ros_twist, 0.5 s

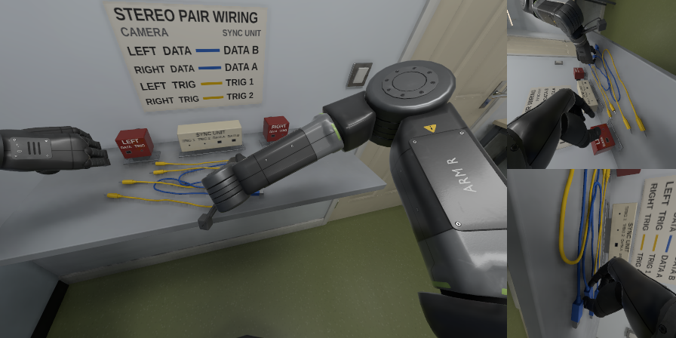R 511 -117 12, 30 -68 -67, 92 40 0, 10, tips 14 29 124, 15 64 125, 6 43 74, -10 40 66, -22 39 60. L 513 236 133, 71 0 -70, -1 100 -1, 10, tips 15 -29 124, 15 -65 125, 6 -44 74, -10 -40 66, -22 -39 60. Base. Camera 128 -20 396, 73 -20 -65, -24 -97 3

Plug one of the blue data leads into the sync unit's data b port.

right_twist: {linear: {x: 0.000, y: -0.001, z: -0.002}, angular: {x: 0.00, y: 0.00, z: 0.00}}
right_gripper: {position: 0.004}
right_thumb: {thumb_x: 0.001, thumb_y: 0.013, thumb_z: 0.000}
right_index: {index_x: 0.000, index_y: -0.013, index_z: 0.000}
right_middle: {middle_x: 0.000, middle_y: 0.000, middle_z: 0.000}
right_ring: {ring_x: 0.000, ring_y: 0.000, ring_z: 0.000}
right_little: {little_x: 0.000, little_y: 0.000, little_z: 0.000}
left_twist: {linear: {x: 0.000, y: 0.000, z: 0.000}, angular: {x: 0.00, y: 0.00, z: 0.00}}
left_gripper: {position: 0.011}
left_thumb: {thumb_x: 0.000, thumb_y: 0.000, thumb_z: 0.000}
left_index: {index_x: 0.000, index_y: 0.000, index_z: 0.000}
left_middle: {middle_x: 0.000, middle_y: 0.000, middle_z: 0.000}
left_ring: {ring_x: 0.000, ring_y: 0.000, ring_z: 0.000}
left_little: {little_x: 0.000, little_y: 0.000, little_z: 0.000}
cmd_vel: {linear: {x: 0.000, y: 0.000}, angular: {z: 0.000}}
